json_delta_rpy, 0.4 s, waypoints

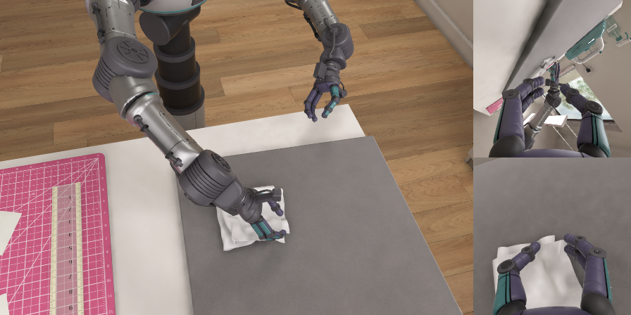R 504 -373 896, 62 31 -72, 44 -90 -1, 27, tips 0 -20 96, 8 19 97, -8 19 96. L 466 -133 921, 23 -93 -29, 74 -3 67, 18, tips 0 15 96, 8 -14 97, -8 -14 97. Camera 583 -679 1510, -28 51 -82, 85 52 3

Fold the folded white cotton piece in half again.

{"right": {"position": {"x": 0.1, "y": 0.1, "z": -12.0}, "rotation": {"roll": -0.2, "pitch": -1.5, "yaw": 3.1}, "grip": 0.32, "thumb": {"thumb_x": 0.0, "thumb_y": 0.9, "thumb_z": 0.0}, "index": {"index_x": 0.0, "index_y": 0.1, "index_z": 0.0}, "middle": {"middle_x": 0.0, "middle_y": 0.1, "middle_z": 0.0}}, "left": {"position": {"x": -0.1, "y": -0.3, "z": 0.2}, "grip": 0.20, "thumb": {"thumb_x": 0.0, "thumb_y": 0.1, "thumb_z": 0.5}, "index": {"index_x": 0.0, "index_y": 0.3, "index_z": 0.1}, "middle": {"middle_x": 0.0, "middle_y": 0.3, "middle_z": 0.1}}}
